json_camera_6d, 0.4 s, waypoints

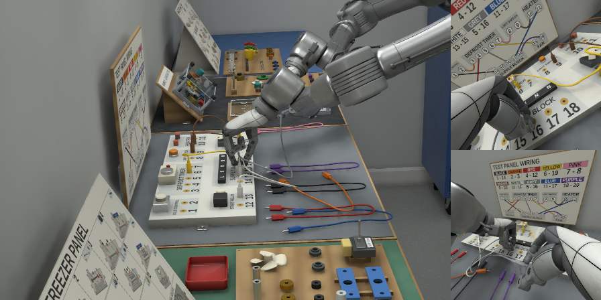R 144 -89 1997, 9 95 -31, -100 8 -6, 0, tips 18 40 123, 19 61 124, 7 49 68, -11 46 60. L 36 27 1922, 0 93 36, 100 1 -2, 3, tips 16 -37 134, 17 -63 136, 7 -48 68, -11 -47 60. Base. Camera 734, -5 -94 -34
{"right": {"position": [0.144, -0.089, 1.997], "rotation": [0.029, -0.312, -0.950, -0.995, 0.077, -0.056], "gripper": 0.000, "thumb": [0.018, 0.040, 0.123], "index": [0.019, 0.061, 0.124], "middle": [0.007, 0.049, 0.068], "ring": [-0.011, 0.046, 0.060]}, "left": {"position": [0.036, 0.027, 1.922], "rotation": [0.017, -0.359, 0.933, 1.000, 0.005, -0.017], "gripper": 0.003, "thumb": [0.016, -0.037, 0.134], "index": [0.017, -0.063, 0.136], "middle": [0.007, -0.048, 0.068], "ring": [-0.011, -0.047, 0.060]}, "base": [0.000, 0.000, 0.000]}

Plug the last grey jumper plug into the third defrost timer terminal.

{"right": {"position": [0.138, -0.091, 1.996], "rotation": [0.006, -0.370, -0.929, -0.997, 0.065, -0.033], "gripper": 0.000, "thumb": [0.020, 0.051, 0.118], "index": [0.020, 0.052, 0.120], "middle": [0.007, 0.049, 0.068], "ring": [-0.011, 0.047, 0.061]}, "left": {"position": [0.035, 0.002, 1.931], "rotation": [0.018, -0.359, 0.933, 1.000, 0.006, -0.016], "gripper": 0.013, "thumb": [0.015, -0.029, 0.134], "index": [0.016, -0.071, 0.136], "middle": [0.007, -0.047, 0.076], "ring": [-0.011, -0.046, 0.065]}, "base": [0.000, 0.000, -0.001]}
